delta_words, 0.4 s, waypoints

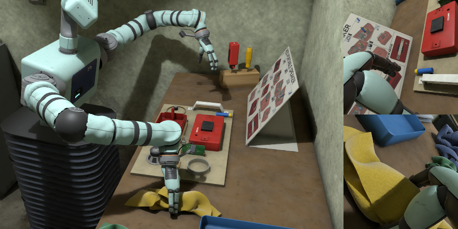R -4 753 765, 0 100 0, 1 0 -100, 62, tips 13 3 105, 17 80 107, 4 76 105. L 143 568 1396, 0 100 0, -54 0 84, 81, tips 13 10 103, 18 -89 104, 3 -89 105. Base. Camera 769, -1 50 86, 100 1 0

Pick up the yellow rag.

R right 0 close 6t500506500i500507498m500492500 L right 0
